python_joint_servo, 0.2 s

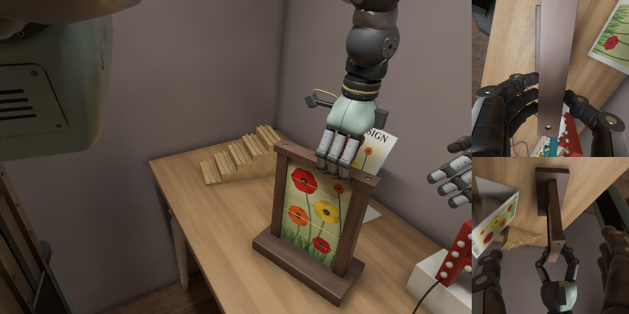R joints 104 13 -142 54 -33 76 -63, 627 -113 1130, -38 48 -79, -78 -62 0, 126, tips 0 -75 145, 23 74 147, 0 74 147, -23 74 147. L joints 101 9 -113 91 -69 12 22, 514 13 1068, -2 0 -100, 86 51 -2, 28, tips 0 25 144, 23 -22 146, 0 -21 146, -23 -21 146. Torso joints 905. Base. Camera 173 -411 1399, 24 82 -53, 96 -28 0
right.servo_j([1.818, 0.226, -2.486, 0.935, -0.579, 1.319, -1.092])
right.gripper.move(0.126)
right.move_thumb(0.000, -0.075, 0.145)
right.move_index(0.023, 0.074, 0.147)
right.move_middle(0.000, 0.074, 0.147)
right.move_ring(-0.023, 0.074, 0.147)
left.servo_j([1.766, 0.158, -1.975, 1.592, -1.198, 0.204, 0.389])
left.gripper.move(0.028)
left.move_thumb(0.000, 0.025, 0.144)
left.move_index(0.023, -0.022, 0.146)
left.move_middle(0.000, -0.021, 0.146)
left.move_ring(-0.023, -0.021, 0.146)
torso.move(0.905)
base.move(0.000, 0.000, 0.000)

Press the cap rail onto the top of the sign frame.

right.servo_j([1.815, 0.224, -2.487, 0.930, -0.578, 1.321, -1.092])
left.servo_j([1.759, 0.156, -1.980, 1.584, -1.194, 0.199, 0.385])
left.gripper.move(0.014)
left.move_thumb(0.000, 0.001, 0.134)
left.move_index(0.023, -0.009, 0.142)
left.move_middle(0.000, -0.008, 0.142)
left.move_ring(-0.023, -0.007, 0.142)
